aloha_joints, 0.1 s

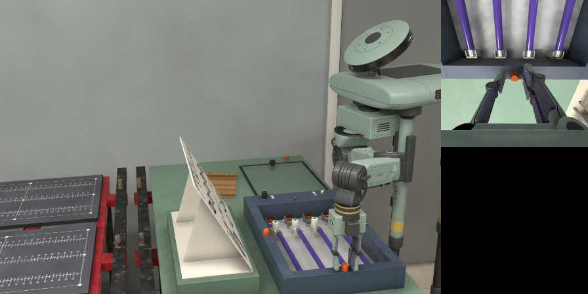R joints -77 105 85 48 82 103 132, 631 523 910, 0 0 -100, -97 26 0, 34. Torso joints 555. Base. Camera 1447 1579 1675, -38 -87 -32, -91 41 -2
[-1.347, 1.825, 1.481, 0.843, 1.438, 1.805, 2.307, 0.29, 0.555, 0.000, 0.000, 0.000]

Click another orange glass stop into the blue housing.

[-1.345, 1.829, 1.479, 0.838, 1.437, 1.809, 2.308, 0.29, 0.556, 0.000, 0.000, 0.000]
